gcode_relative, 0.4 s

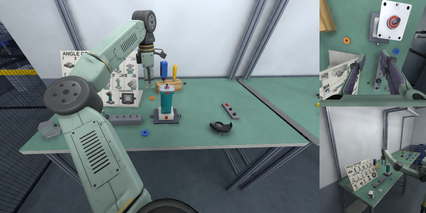R 758 144 209, 0 -2 -100, -95 -30 0, 40. Base. Head 9 39. Camera 241 13 482, 77 12 -63, 15 -99 0

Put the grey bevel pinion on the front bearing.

G91 G1 X20.1 Y16.8 Z-24.9 A0.6 B0.2 C-2.5 S39.7
